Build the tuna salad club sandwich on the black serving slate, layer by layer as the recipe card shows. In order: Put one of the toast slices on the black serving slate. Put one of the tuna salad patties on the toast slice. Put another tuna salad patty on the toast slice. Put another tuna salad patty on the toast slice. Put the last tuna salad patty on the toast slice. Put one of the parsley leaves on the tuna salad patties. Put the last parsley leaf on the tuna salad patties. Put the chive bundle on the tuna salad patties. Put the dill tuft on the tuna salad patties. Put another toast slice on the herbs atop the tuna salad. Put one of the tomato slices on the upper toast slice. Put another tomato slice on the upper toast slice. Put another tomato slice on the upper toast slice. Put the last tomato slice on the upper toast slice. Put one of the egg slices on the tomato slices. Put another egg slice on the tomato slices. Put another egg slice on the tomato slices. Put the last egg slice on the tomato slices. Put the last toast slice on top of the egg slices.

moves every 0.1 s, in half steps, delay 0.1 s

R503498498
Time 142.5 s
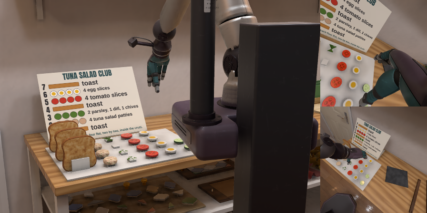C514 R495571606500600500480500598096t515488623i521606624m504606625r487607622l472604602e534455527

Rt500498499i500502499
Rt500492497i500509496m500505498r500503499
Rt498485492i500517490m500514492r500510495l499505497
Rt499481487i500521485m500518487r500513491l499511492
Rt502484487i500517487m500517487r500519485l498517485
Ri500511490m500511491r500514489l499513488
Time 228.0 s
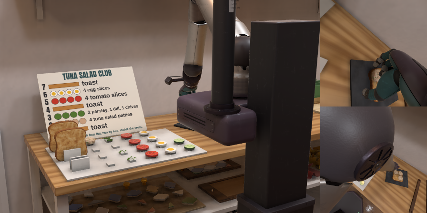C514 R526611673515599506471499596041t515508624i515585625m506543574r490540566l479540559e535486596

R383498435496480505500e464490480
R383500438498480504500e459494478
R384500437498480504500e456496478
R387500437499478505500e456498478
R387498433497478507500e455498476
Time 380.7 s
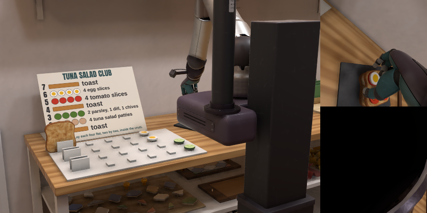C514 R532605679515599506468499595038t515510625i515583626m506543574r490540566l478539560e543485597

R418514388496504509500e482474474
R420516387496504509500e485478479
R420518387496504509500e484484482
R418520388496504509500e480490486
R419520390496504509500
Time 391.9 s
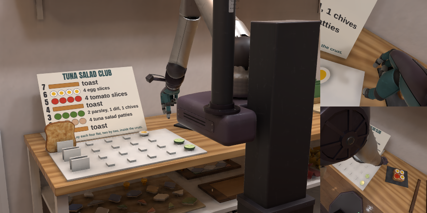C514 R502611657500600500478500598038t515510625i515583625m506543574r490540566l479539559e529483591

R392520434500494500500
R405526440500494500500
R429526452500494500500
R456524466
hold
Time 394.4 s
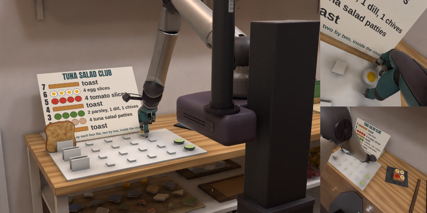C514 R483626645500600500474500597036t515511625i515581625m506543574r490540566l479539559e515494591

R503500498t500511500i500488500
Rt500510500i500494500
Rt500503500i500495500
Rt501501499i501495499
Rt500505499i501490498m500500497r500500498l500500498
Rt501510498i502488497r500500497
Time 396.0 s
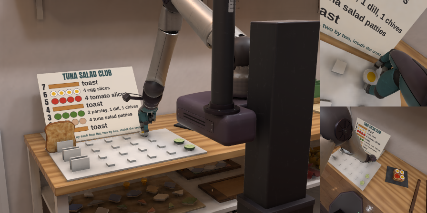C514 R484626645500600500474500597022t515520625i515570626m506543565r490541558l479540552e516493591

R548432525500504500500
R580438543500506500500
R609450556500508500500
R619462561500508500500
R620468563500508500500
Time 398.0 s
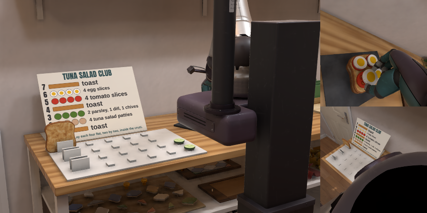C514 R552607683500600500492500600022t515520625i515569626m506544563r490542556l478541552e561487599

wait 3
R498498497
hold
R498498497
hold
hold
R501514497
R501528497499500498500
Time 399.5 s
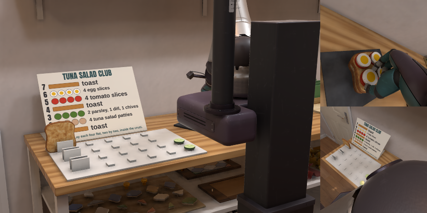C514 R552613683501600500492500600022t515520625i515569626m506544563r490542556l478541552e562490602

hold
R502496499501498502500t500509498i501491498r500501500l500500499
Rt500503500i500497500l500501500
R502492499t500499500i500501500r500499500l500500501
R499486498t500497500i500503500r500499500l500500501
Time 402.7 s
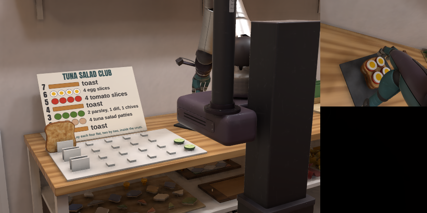C514 R534598670489599501509500600096t515471613i521621614m504623614r487623611l471620590e545474588

R385484418502530520500t500498499i500501499m500500501e413474445
R385486418502530520500t500496498i500504498m500501500
R387488419505530520500
R391490417505530520500
R394494417508528521500
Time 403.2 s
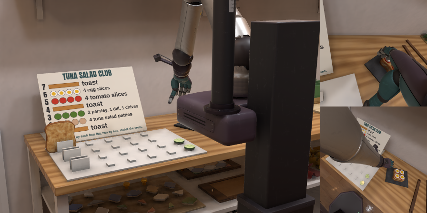C514 R510595654476597508531500595096t515471614i521622614m504623615r487623611l471620590e529470577

R394492417508528521500
R392492418508528521500
R388494420510528520500
R391500421511528522500
R392506418512528521500
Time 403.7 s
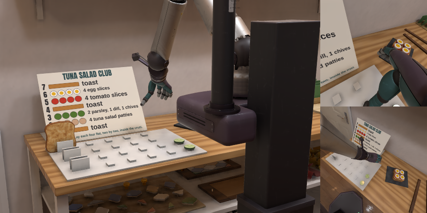C514 R486593638465591520549500587096t515471613i521622614m504623615r487623611l471620590e518470569

R392508418513528522500
R391508417515528521500
R389508418517528520500
R387510419517528520500
R386514417517526520500
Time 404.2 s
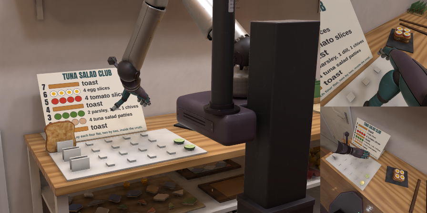C514 R465594624458583536565500576096t515471613i521622614m504623615r487623611l471620590e507475564

R389518418520526521500
R388520416521526520500
R391518417523526519500
R388520416523524519500
R388526416525524518500
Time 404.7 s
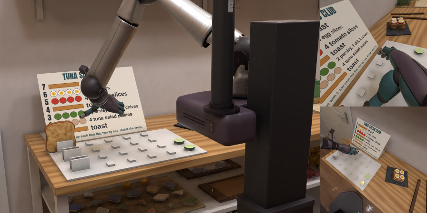C514 R439598606456570557579500561096t515471613i521622614m504623615r487623611l471620590e486492553

R391534417525524518500
R398540424525522518500
R415540437523520514500
R435538451518514510500
R460528468511510507500
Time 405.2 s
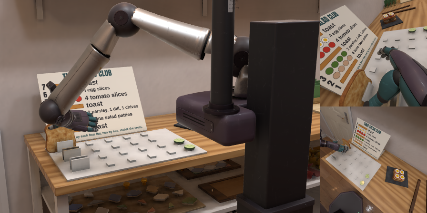C514 R418604591460554574588500547096t515471613i521622614m504623615r487623611l471620590e473517541

R481516481
hold
R501500497
hold
hold
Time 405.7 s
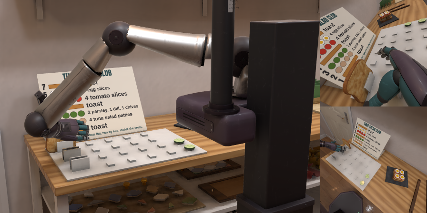C514 R414607589462550577590500544096t515471613i521622614m504623615r487623611l471620590e472523539

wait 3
R505496501
hold
hold
R503498501
hold
hold
R495508519e496520498
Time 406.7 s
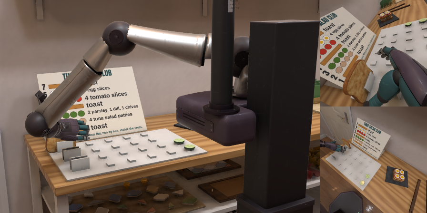C514 R414607589461550577590500545096t515471613i521622614m504623615r487623611l471620590e472522539

R487520541
R479530557
R476534561
R479532555
R482528544
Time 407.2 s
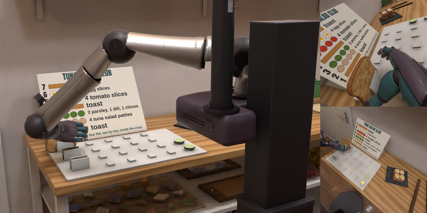C514 R410612598462550577590500544096t515471613i521622614m504623615r487623611l471620590e472532542

R489518528501498502500
hold
hold
hold
hold
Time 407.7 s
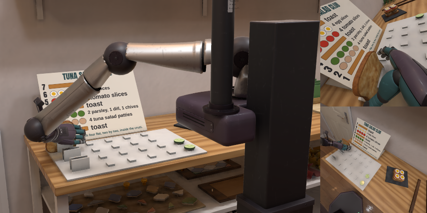C514 R408616603461550577589500545096t515471613i521622614m504623615r487623611l471620590e472537543

Rt504501503i501495504m500495505
Rt505511507i501493504m500492504
Rt502517508i501492504m500490504
Rt495517506i500491505m500489504
Ri500493504m500491504
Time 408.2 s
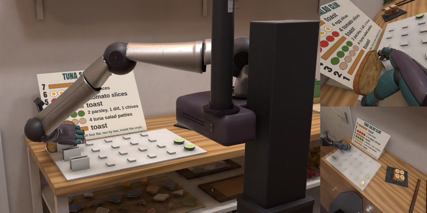C514 R408616603461550577589500545096t518485622i522614619m504612620r487623611l471620590e472537543

Rt497505501i499492504m500491503
Rt503504501i499489504m499489502
Rt504505501
Rt504505501
Ri500495502m500495501
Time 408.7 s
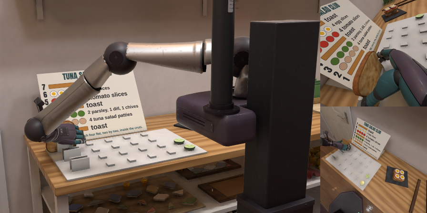C514 R408615603461550577589500545096t519483620i522609621m504606623r487623611l471620590e472537543

R502498499t498507502
hold
hold
R502480499500502500500
R503462498
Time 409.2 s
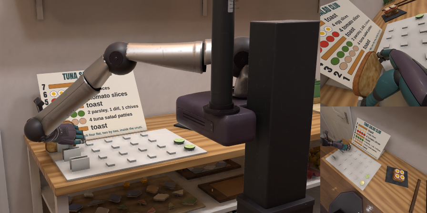C514 R408615603461550577589500545096t518483620i522609622m504606623r487623611l471620590e472537543

R503438498
R505428497
R504430500
R505440501500498500500
R505460501
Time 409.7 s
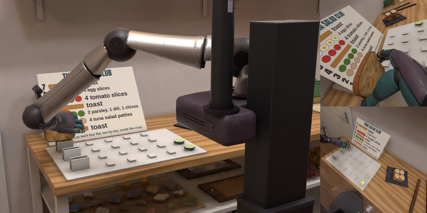C514 R408604602462550578590500544096t518483620i522608622m504606623r487623611l471620590e472527544

hold
hold
R503496501
hold
hold
R525496515495498499500
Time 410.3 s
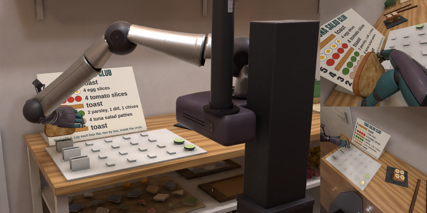C514 R408600603461550577589500545096t518483620i522608622m504606623r487623611l471620590e473522544

R549496531487496494500
R581496552479494489500e532416549
R599496564473492486500
R610494569469490484500
R616492572467490480500
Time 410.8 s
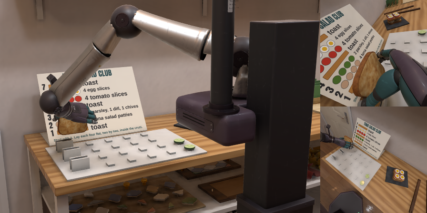C514 R420600611461561570587500548096t518483620i522608622m504606623r487623611l471620590e477511551

R617494574467490480500
R618496576467490480500
R618496576469490479500
R619496577469490479500e573446563
R617496577469490479500
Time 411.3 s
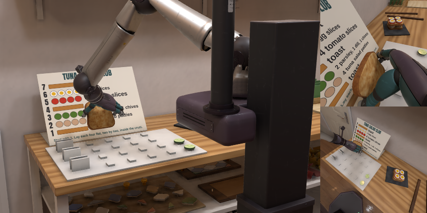C514 R444601626467580551584500555096t518483620i522608622m504606623r487623611l471620590e491494566

R618496578469490479500
R617498577470490478500
R616502575472490477500
R615504573471490475500
R614502571471490475500
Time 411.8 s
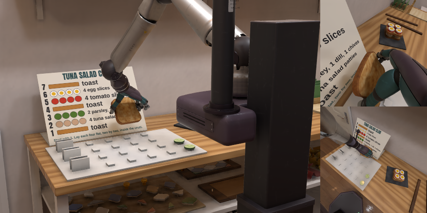C514 R468601641477593530579500561096t518483620i522608622m504606623r487623611l471620590e507486579

R619498573472490477500
R622496571472490477500
R624494572472490477500
R620496575473490474500
R618500576473490474500e556522543
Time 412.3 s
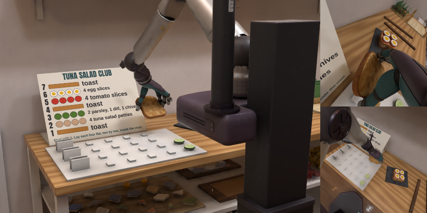C514 R493601655492599509575500566096t518483620i522608622m504606623r487623611l471620590e522485590

R617504577473490474500e549530543
R616502575474490473500
R612500577474490473500
R610500578474490473500
R612502580474490473500
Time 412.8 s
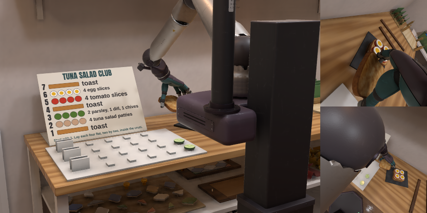C514 R517602670511599490570499572096t518483620i522608622m504606623r487623611l471620590e533491599

R612504577476490472500
R615504573477490474500
R611508568479490473500
R606512562480490475500
R585520551484492477500
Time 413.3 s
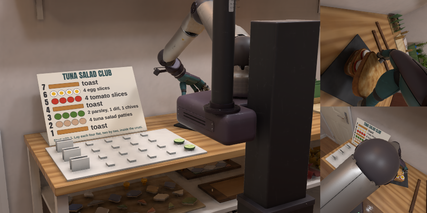C514 R543603687532591473564500577096t518483620i522608622m504606623r487623611l471620590e542508608

R561522538488494484500
R536516520494496490500
R517508508
hold
hold
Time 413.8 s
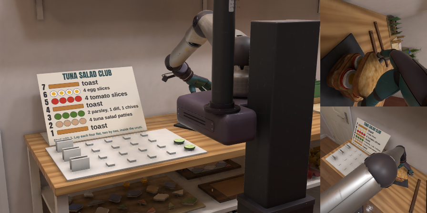C514 R551606692540587469562500579096t518483620i522608622m504606623r487623611l471620590e543516611

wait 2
R501498497
R501504497
R502514499500504500500
R502524499
R503530498498504501500
R502528496
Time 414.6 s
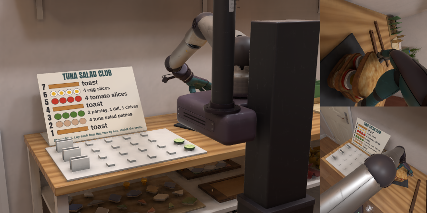C514 R551608692539587469563499578096t518483620i522608622m504606623r487623611l471620590e542519612

R503520498500502500500
R503514498
hold
hold
hold
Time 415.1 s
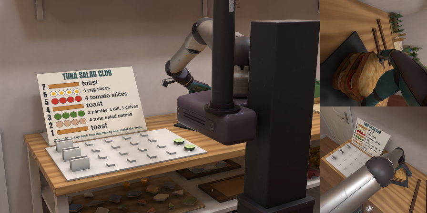C514 R551613692539586468564500577096t518483620i522608622m504606623r487623611l471620590e542523612

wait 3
R500498496
hold
R500498496
hold
hold
Rt499504501i500498501m500498500
R501496497t500499500i500500501m500500501
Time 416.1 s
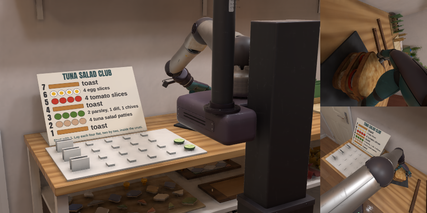C514 R551613691539586468564500577096t518483620i522608622m504606623r487623611l471620590e542522612

R502494496t500498499i500502499m500502499r500502498l499502498
R502490496t505496498i500504497m500504497r500505496l499504496
R505472497t499494496i500507494m500509494r500505496l499504495e498482497
R505452497t498494497i500508495m500511495r500501500l500500499e500466493
R505426497t495497498i499506497m500509497r500495504l501497503e504450491
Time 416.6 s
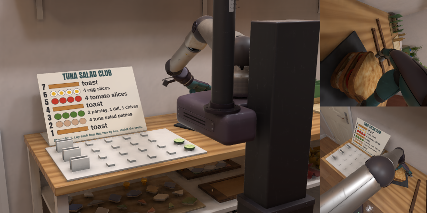C514 R552611691539586468564500577096t519477617i522615618m504613619r487628607l470623586e542521612

R505412497t498498499r500493505l501496504e506442487
R502402496m500502499l501498502
R500400496i500501499r500498502
R498412497
R501428497
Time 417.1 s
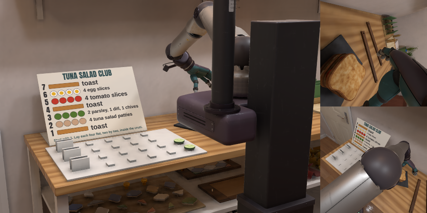C514 R552591691539587469564499577096t516474615i521620615m504620617r487621613l472616593e544506608

R501456497
hold
hold
hold
Rt499500499
